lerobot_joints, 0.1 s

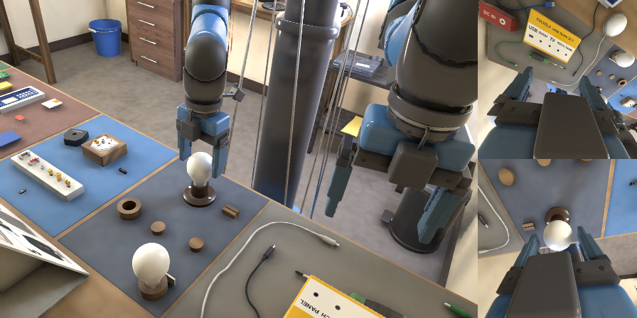R joints -19 -7 102 0 -96 37, 377 -112 99, 0 0 -100, -30 -95 0, 77. L joints -3 32 82 0 -115 3, 609 192 282, 0 0 -100, 0 -100 0, 94. Torso joints 830. Base. Camera 949 105 570, -78 -19 -60, -30 95 9
{"right_j1.pos": -19.3, "right_j2.pos": -6.6, "right_j3.pos": 102.2, "right_j4.pos": -0.2, "right_j5.pos": -95.6, "right_j6.pos": 36.8, "right_grip.pos": 82, "left_j1.pos": -2.5, "left_j2.pos": 32.4, "left_j3.pos": 82.4, "left_j4.pos": 0.0, "left_j5.pos": -114.8, "left_j6.pos": 2.5, "left_grip.pos": 100, "t1.pos": 830.3, "forward.pos": 0.0, "left.pos": 0.0, "turn_left.pos": 0.0}

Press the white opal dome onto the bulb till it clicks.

{"right_j1.pos": -19.5, "right_j2.pos": -6.8, "right_j3.pos": 106.9, "right_j4.pos": -0.2, "right_j5.pos": -100.1, "right_j6.pos": 37.0, "right_grip.pos": 82, "left_j1.pos": -2.5, "left_j2.pos": 32.3, "left_j3.pos": 82.6, "left_j4.pos": 0.0, "left_j5.pos": -114.9, "left_j6.pos": 2.5, "left_grip.pos": 100, "t1.pos": 830.3, "forward.pos": 0.1, "left.pos": -0.2, "turn_left.pos": 0.0}
